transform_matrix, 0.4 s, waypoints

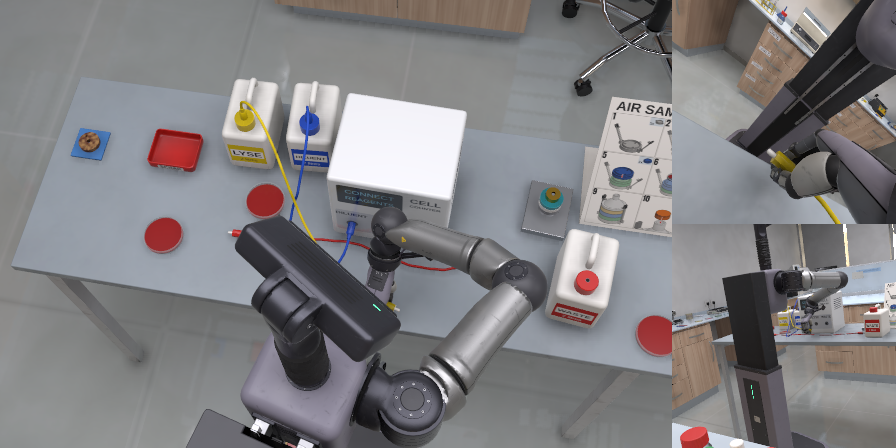R 314 -18 899, 3 -14 -99, -100 3 -4, 0, tips 13 38 102, 17 46 105, 4 42 104, -11 41 102. Base. Camera -214 -244 2538, 36 22 -91, 41 -91 -6
matrix: -0.038 -0.999 0.033 0.314 -0.990 0.033 -0.138 -0.018 0.137 -0.038 -0.990 0.899; gripper: 0.000; thumb: 0.013 0.038 0.102; index: 0.017 0.046 0.105; middle: 0.004 0.042 0.104; ring: -0.011 0.041 0.102
base: 0.000 0.000 0.000

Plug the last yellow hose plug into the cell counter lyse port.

matrix: -0.038 -0.999 0.033 0.316 -0.990 0.033 -0.138 -0.017 0.137 -0.038 -0.990 0.893; thumb: 0.015 0.048 0.098; index: 0.017 0.035 0.101; middle: 0.004 0.040 0.103
